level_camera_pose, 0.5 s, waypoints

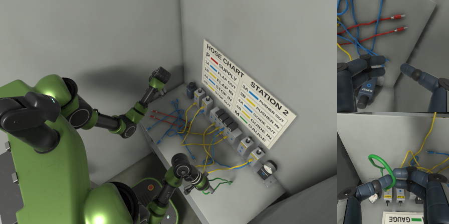R 71 1038 243, 25 95 16, -64 4 77, 0, tips 0 -8 130, 12 8 130, -12 8 132. L -171 1094 819, 0 100 0, -74 0 67, 24, tips 0 21 129, 12 -20 131, -12 -20 131. Base. Camera 1277, -8 85 52, 100 10 0
R518760311525595516436504577000t500500500i500500500m500500500 L457774455500600500426500567024t500500500i500500500m500500500 B500500500

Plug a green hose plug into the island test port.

R511786310503600501435501576000t500508495i500495498m500493496
